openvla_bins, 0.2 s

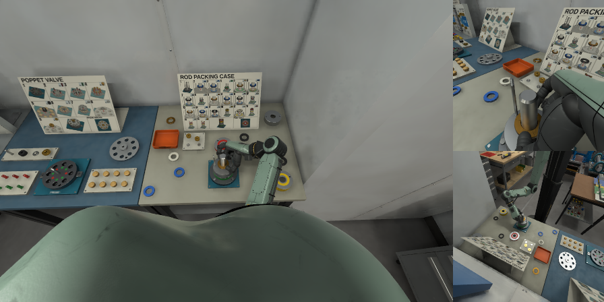R -16 58 877, -50 69 52, -53 -72 45, 28, tips 22 24 130, 22 88 131, 8 54 77, -13 52 68. Base. Head 34 58. Camera 880, 0 -53 -85

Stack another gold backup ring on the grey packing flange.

128 132 134 123 121 134 27 128 128 128 128 128 128 128 128 128 128 128 128 128 128 128 128 128
